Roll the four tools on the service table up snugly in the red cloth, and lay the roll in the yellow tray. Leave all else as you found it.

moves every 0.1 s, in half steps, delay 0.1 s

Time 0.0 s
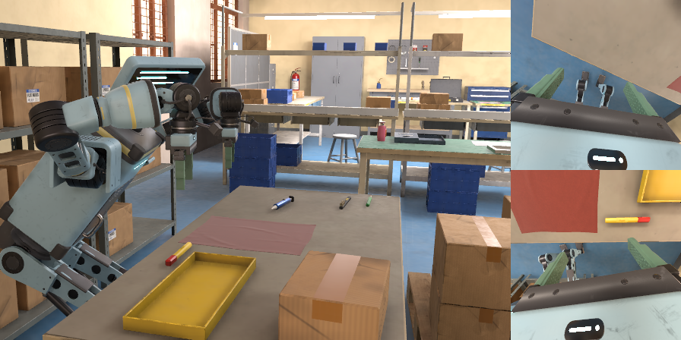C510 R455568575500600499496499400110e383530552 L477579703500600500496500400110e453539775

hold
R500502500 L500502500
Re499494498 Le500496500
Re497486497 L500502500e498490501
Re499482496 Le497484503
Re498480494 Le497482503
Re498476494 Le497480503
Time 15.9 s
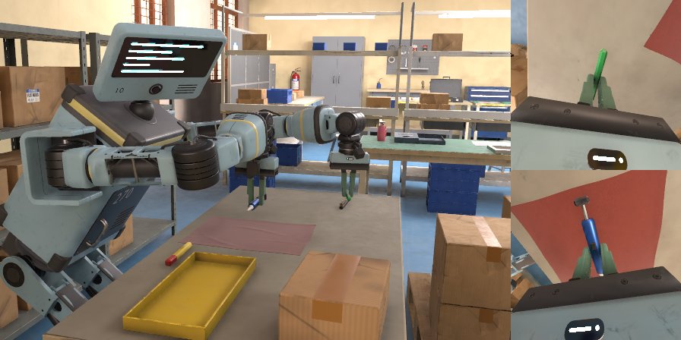C510 R501588600500600500596500471018e467548533 L568589632500600500400500509010e502544671

R496504435 L445502461500504500500
R496504416 L427502449500506500500
R495506409 L416504443498508501500
R494506402500498500500 L412506441500508503500e500500516
R495506399e454502426 L411504440500508503500e498496501
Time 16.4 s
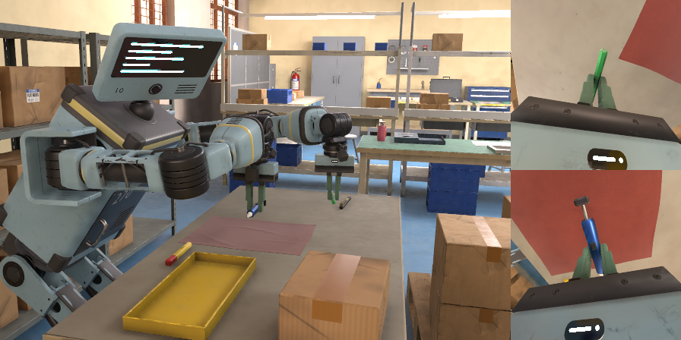C510 R500589581500600500596500472018e459551515 L552590620501600499401501514010e503544680

R495506399 L410502438500508500500e501494492
R495504399 L410502438500508500500
R495506399 L410506438500508503500
R496506400498498501500 L411506437500508503500
R496506400 L412504438500508500500
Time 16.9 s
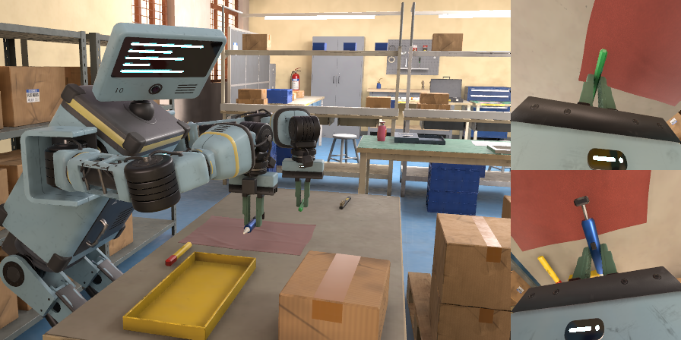C510 R499590554500600501596500472018e445553498 L528591604500600500402500521010e503544675

R495506399 L411506440500508500500e494492463
R495504417 L419522446498506501500
R499502459 L436552457500504500500
R501502492 L460572472500504500500
L484564487
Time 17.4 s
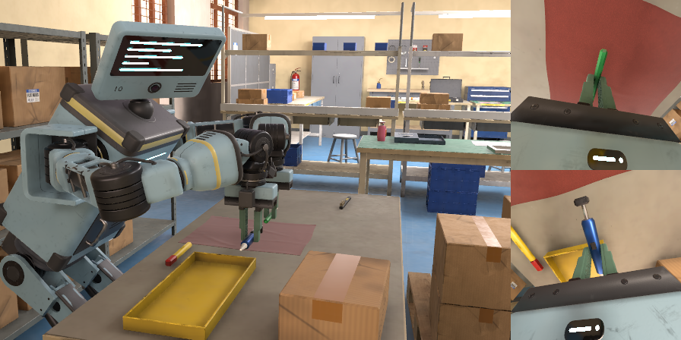C510 R498592535500600500596500473018e437554491 L507599589500600500404500526010e502548666

L496544498498500501510
L498520501498500501505
L500504500
hold
hold
hold
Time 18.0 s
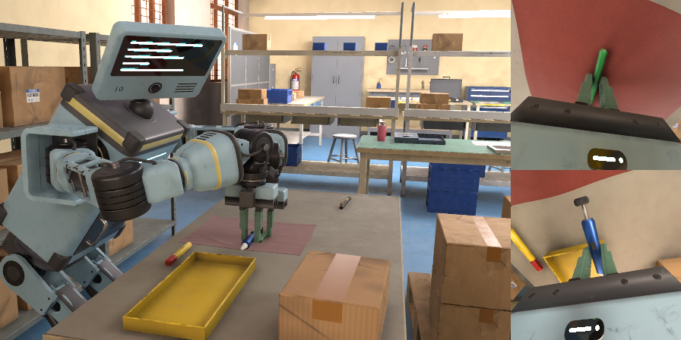C510 R498592535500600500596500473018e437553491 L506607588500600499404500527015e502551666

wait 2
L501480502
L503438503
R504500517 L516418518500500500505e500454516
R515500554e535496525 L538440547e503464540
R522500584e552490542 L556472571500502500508e504486563
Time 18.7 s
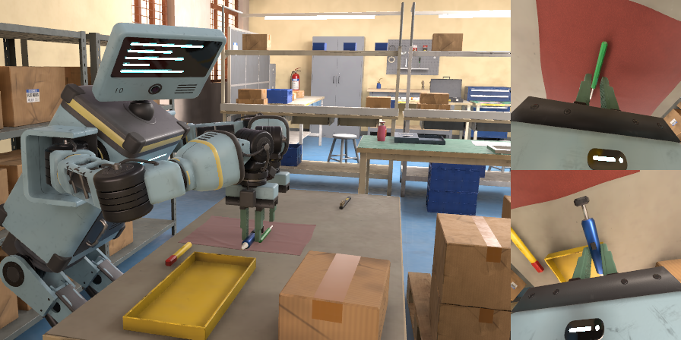C510 R498592538500600500596500473018e438554492 L508595591500600499404500527020e502546667

R527496596 L565492581500502500500e505498570
R526500594 L565504584501502502505e504508568
R526500591 L565506584e501510565
R524500593 L568506584502502499504e497504564
R524500593 L568504584
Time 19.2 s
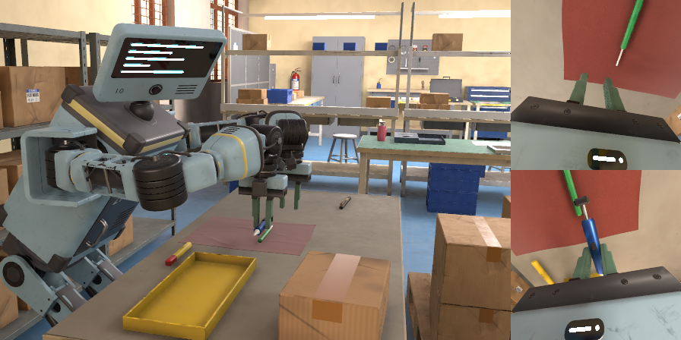C510 R506591565500600500596500473018e455552510 L527593616500600500404500529034e503545689

R524500593 L566504586500502500505
R524502593 L566506586
R522514584 L568506584500502500505
R517542565 L566504583e492500536
R510558542 L565504581502502499505e492500531
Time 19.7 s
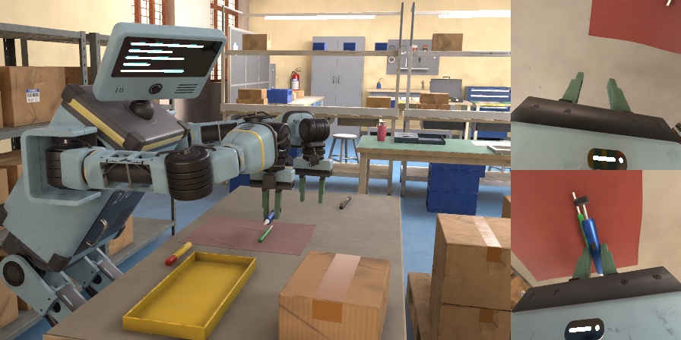C510 R512594586500600499596500473018e464552526 L544595637499600499405500531044e501547699

R506552519e504522510 L565504581e494502524
R501534504502500499510 L566504583502502499505e494504518
R500514500502500499505 L568504584e498498507
L566504583500502500505
L568504584
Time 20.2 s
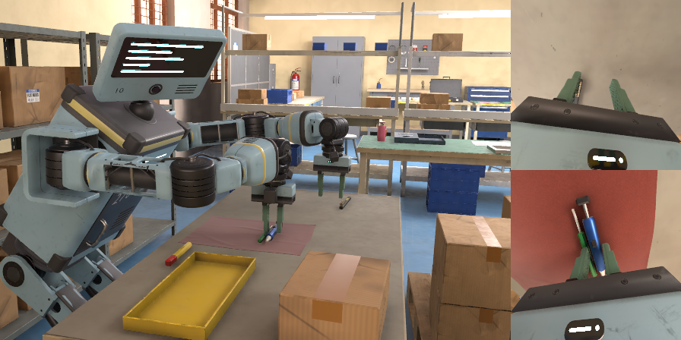C510 R513603590500600500596500473023e466556530 L563595661500600500405500532059e500547704

L561508580502502499505
L556504568
L549502560
R496474495 L535502541
R488434489500500500508 L516500518
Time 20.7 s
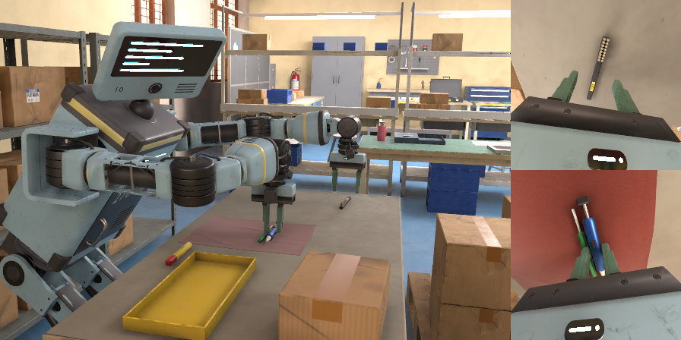C510 R512602590500600500596500473023e466556529 L577597679500600500406500533064e502548696

R466432473 L504498502
R438462453500502500510
R420494437
R416504433500502503506
R414508434e445506418
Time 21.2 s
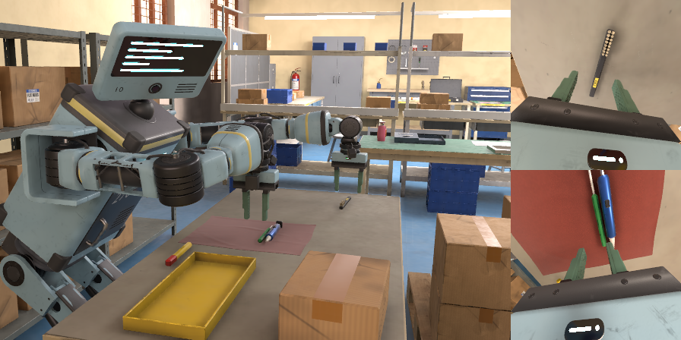C510 R496593577501600500596499472043e458554513 L577597679500600500406500533064e502548695

R414508434501502502506
R414508434500502500500 L500500500
R414508434498502501506
R414508434
R414508434500502503506
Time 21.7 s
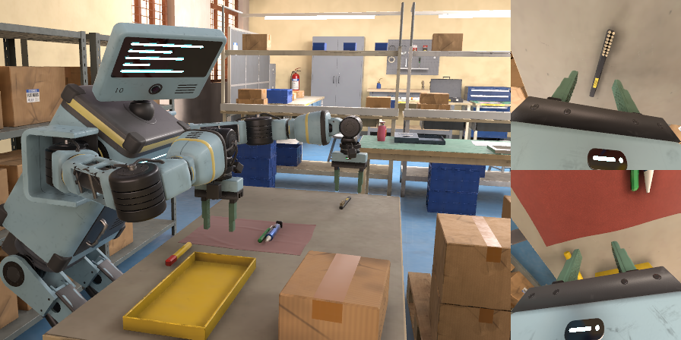C510 R474595560501600500596499470055e439555493 L577597679500600500406500533064e502548695

R414510434
R416510433501502502500e393496444
R437506451
R469502479
hold
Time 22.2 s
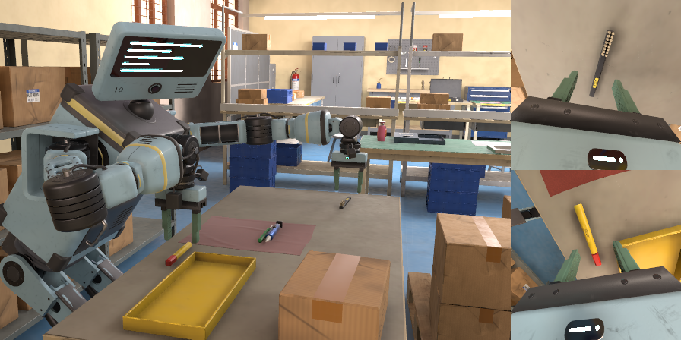C510 R456596547501600501595500469061e418555481 L577597679500600500406500533064e502548695

R503500500498500501500
hold
R500512506498496501500 L493512501500504500500
R499530517498490501500 L483534502500508500500
R499542520498490501500 L484546503498506501500
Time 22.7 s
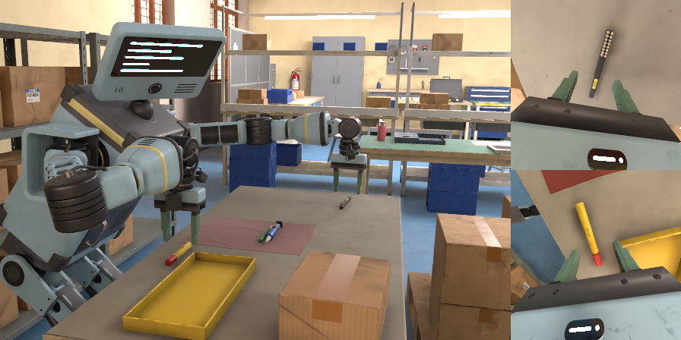C510 R456598547500600500596500471061e419556481 L576599679500600500406500535064e502549696

R499544511 L493546501
R500534503 L497530497
R500516500 L499514498
hold
R500498500500500500460 L500500500500500500460
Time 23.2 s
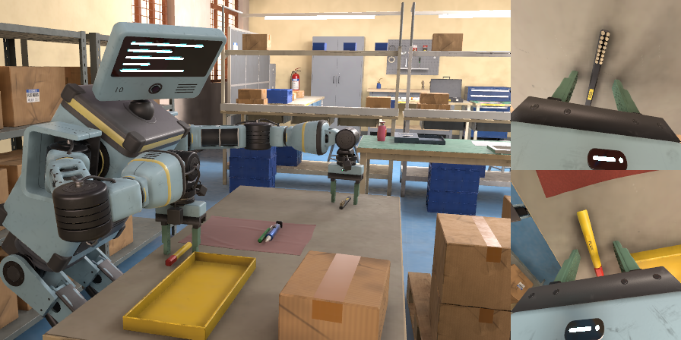C510 R456606550499600499597500474061e421561483 L575607680500600500407500537064e501554701

R500500500500500500460 L500500500500500500460
R502500499500500500460 L500500500500500500460
R500500500500500500460 L500500500500500500460
L500500500500500500472
hold
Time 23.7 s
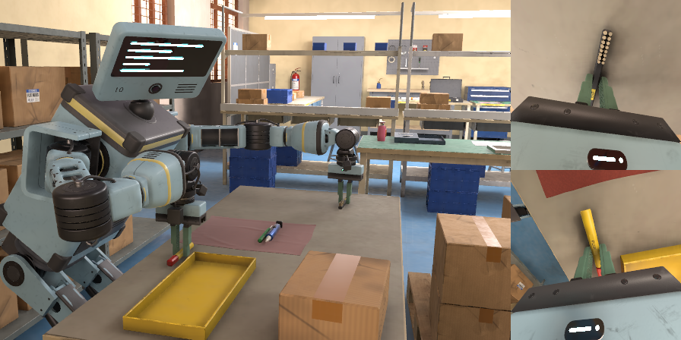C510 R456606550499600499597500474013e421561483 L575607680500600500407500537011e501554701

hold
hold
R504458502 L496456495e501472502
R508422506 L488418486
R504438505 L470420462
R501478502 L449454438500498500500
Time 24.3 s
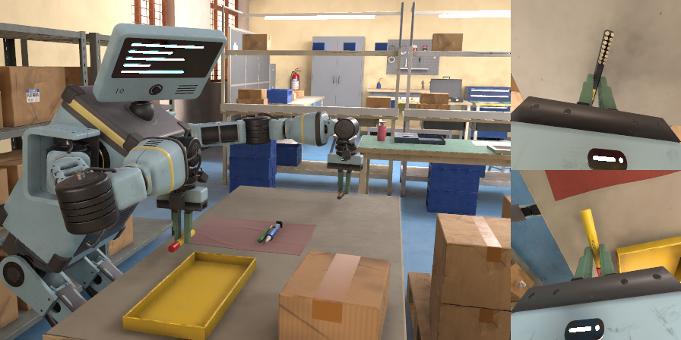C510 R457595550500600499597500475013e424556483 L572594676500600500407500537011e500547703

L436482423
L432494418500496503500e493496517
L432500418e497498505
Re497492500 L432500416498498501500e503498497
L432502416500498500500e502498490
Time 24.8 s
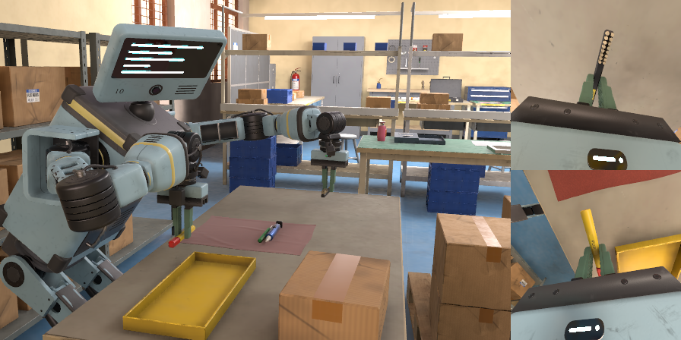C510 R457595550499600499597501474013e424556483 L556592657500600500406500534011e499546707

L431502417500496500500e506496482
L431502417e507498475
L432500416498498501500e508496469
L432498416498498501500
L431500417498496501500
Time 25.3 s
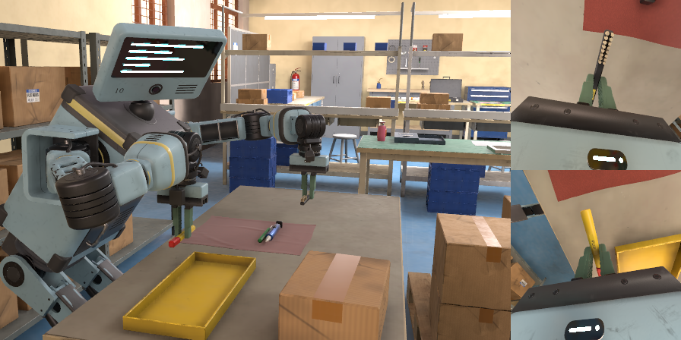C510 R457595550499600499597500474013e424555483 L538592634500600500405500532011e500545702

L431502417
L432500418500498500500
L432500418500498500500e506490442
L432500418500498500500e503488439
L432500416500498500500e502494429
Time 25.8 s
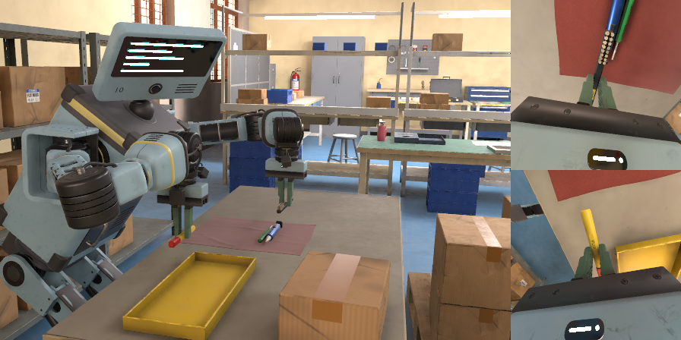C510 R457595550499600499597500474013e424555483 L519592612500600500404500529011e502544689

R500500500 L435506419498496501500e500498429
L443524431
L454544444
L473560468
L491548489500500500510
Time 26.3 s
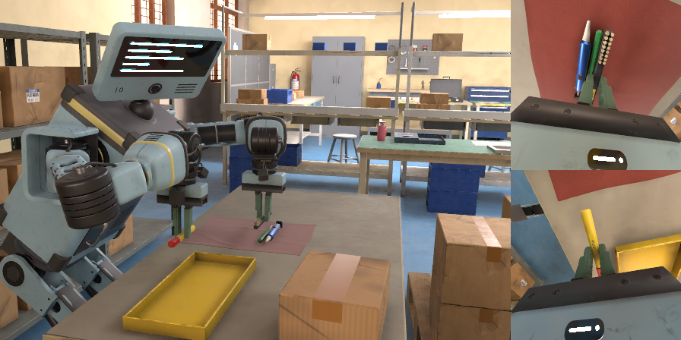C510 R457595550499600499597500474013e424555483 L504600593500600500404500527011e503547670

L498528501500500500505
L500510500
hold
hold
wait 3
R504498505 L501492502
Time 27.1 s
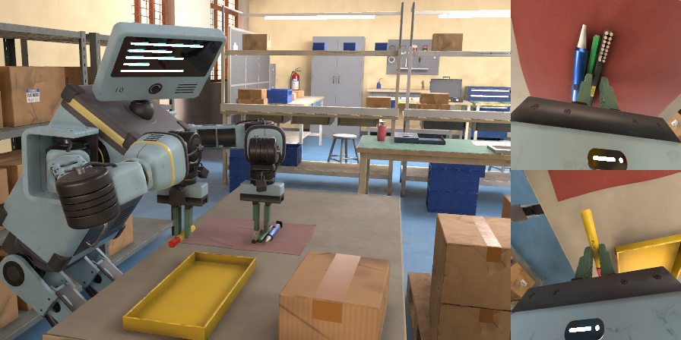C510 R457595550499600499597500474013e424555483 L504604593500600500404500527016e503550670

R528486526 L505458509
R556474552 L512424524500500500504e498456523
R570480569 L527438556
R574494573 L541472584500500500506
R576502572500502497500 L548496599
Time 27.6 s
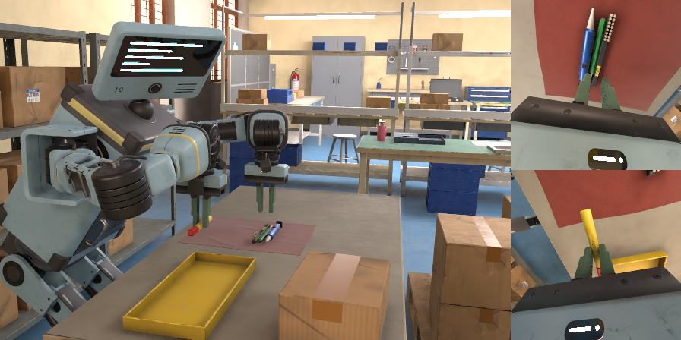C510 R471591564499600499597501474013e442553495 L509592604500600500404500528022e503544681

R576500572 L549498600501500502503
R576500572 L548500601e489500589
R576500572 L547500600
R576500572e554490578 L548500599
R574506571e548492580 L549500600500500500505
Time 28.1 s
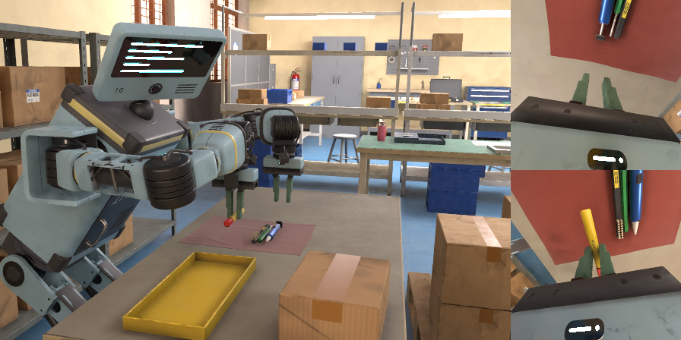C510 R491591583499600499596500474013e459552516 L522592631500600500404500528025e500545704

R565530560502502499500e535506565 L549500600
R548554546 L544500591
R527558525 L527502556
R508550506500500497510 L509500519
R500530497502500499505
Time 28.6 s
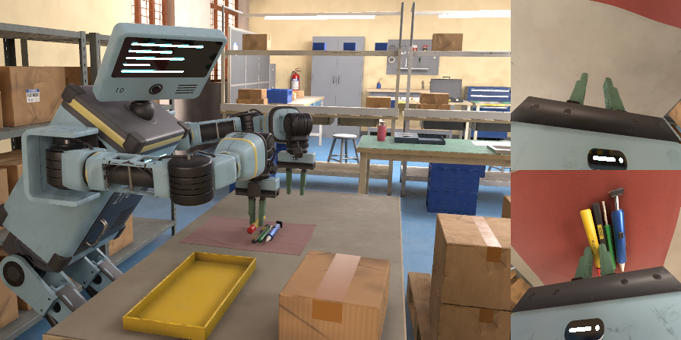C510 R502603593500600499596500473013e465557527 L531592649500600499404500528030e495547717

R500510497500500500500
L500500500
hold
hold
hold
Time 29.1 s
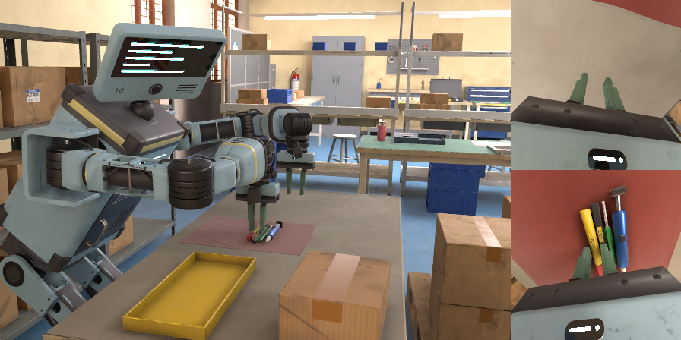C510 R502604593500600499596500473018e465557527 L531592649500600500404500528030e495547717

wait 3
R502494499
R505462493
R513434484500500500504 L500502494
R530450461 L510508462
R549486437 L519514428
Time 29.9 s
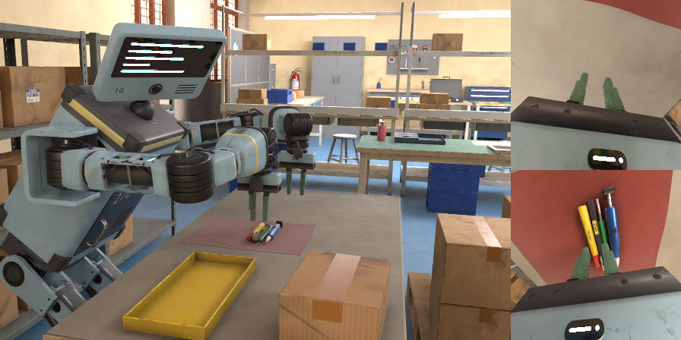C510 R505594589500600499596500473022e464553526 L532592646500600500404500528030e496547714

R561508421 L524516408e530498413
R560512422502500499505 L524516408502500499500e523494414
R558512423 L521514411
R558512423 L521516411
R560514422 L522518409
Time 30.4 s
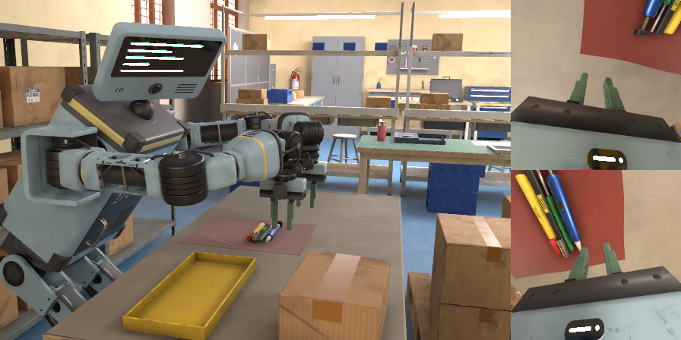C510 R521597568500600500596500473027e462554521 L538597622500600501404499528030e503547690

R555514429e500496500 L522516415
R533508456 L512508447
R511500485499500498503 L506502482
hold
hold
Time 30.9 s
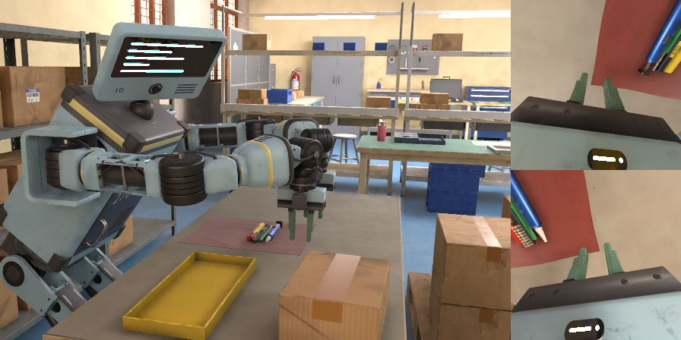C510 R528598558500600500596500473030e462553521 L541599610500600501404499528030e503549676

hold
hold
R498508501 L497506503
R498522504 L492520507
R498534504 L490530506499500498500
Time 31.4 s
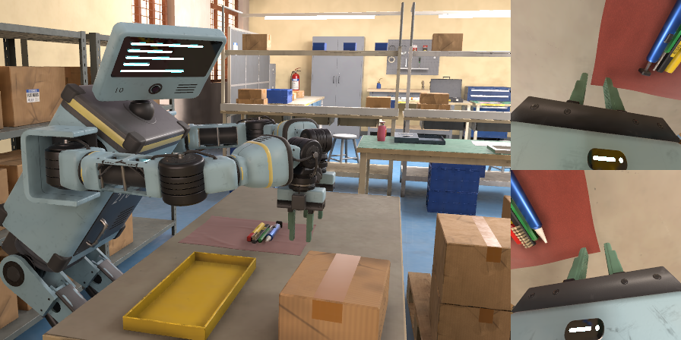C510 R528600559500600500596500473030e462555521 L540601610500600500404500527030e503550678

R497534503501500502500 L493534504
R498528501 L497530503
R498522501 L498522501
R498514501 L498514501
R500510500 L500508500
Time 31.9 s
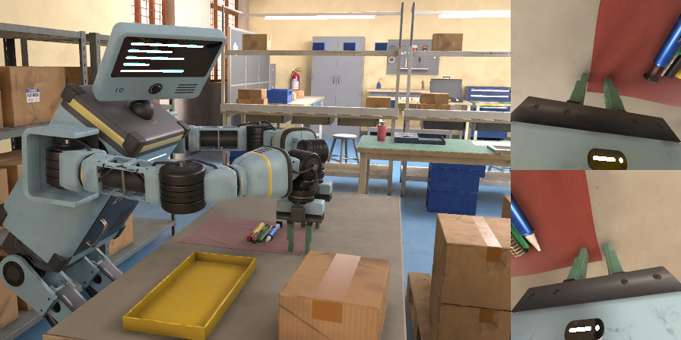C510 R528606559500600500596500473030e462558520 L539607611501600500404501527030e503553680

hold
R500508500
R498506501500500500494 L498508501501500502494
R496506501 L496508501
R493506501500500500490 L493506501500500500490
R493506501 L494506502
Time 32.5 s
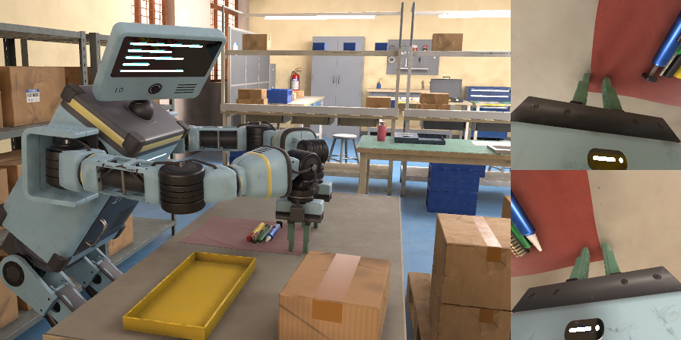C510 R527606560500600500596500473019e462558520 L538607611500600500404500527018e503553680

R493506501500500500494 L494506502500500500495
R493506501 L493506504
R493506501500500500496 L493506501500500500496
R493506501 L493506501
R496506501500500500495 L494506502
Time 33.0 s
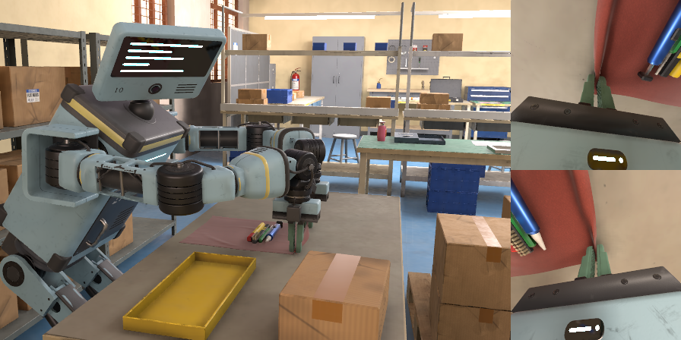C510 R525606560500600500596500473006e461558518 L537607612500600499404500527008e503553682

R494506502 L494506502
L494506502
R497506500
hold
hold
